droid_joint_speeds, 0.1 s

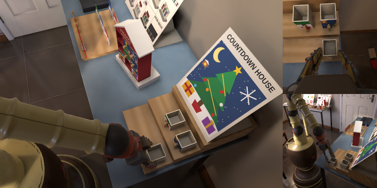R joints 18 -6 32 104 13 29 -28, 572 -138 864, 37 0 -93, -1 -100 0, 61. Torso joints 24. Base. Camera 474 -325 1639, 18 48 -86, 94 -35 0

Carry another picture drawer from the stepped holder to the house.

[0.00, 0.00, 0.00, 0.00, 0.00, 0.00, 0.00, 0.69, 0.000, 0.000, 0.000, 0.00]
